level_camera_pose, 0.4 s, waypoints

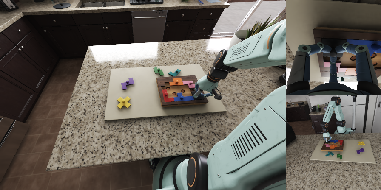R 336 504 325, 0 100 0, -93 0 38, 11, tips 0 -14 131, 12 7 131, -12 7 131. Base. Camera 554, 0 84 54, 100 0 0
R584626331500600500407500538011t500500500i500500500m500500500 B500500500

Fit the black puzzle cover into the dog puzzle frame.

R584627331500600500407500538000t500509495i489493492m511493492
